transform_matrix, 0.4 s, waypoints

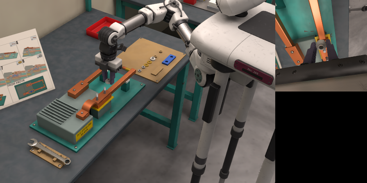R 591 243 1004, 0 0 -100, -98 -18 0, 27. Base. Camera -383 1175 2044, 51 -59 -63, -73 -68 5
matrix: 0.179 -0.984 -0.005 0.591 -0.984 -0.179 0.000 0.243 0.000 0.005 -1.000 1.004; gripper: 0.027
base: 0.000 0.000 0.000

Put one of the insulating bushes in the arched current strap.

matrix: 0.180 -0.984 -0.002 0.572 -0.984 -0.180 0.004 0.324 -0.004 0.001 -1.000 1.005; gripper: 0.000
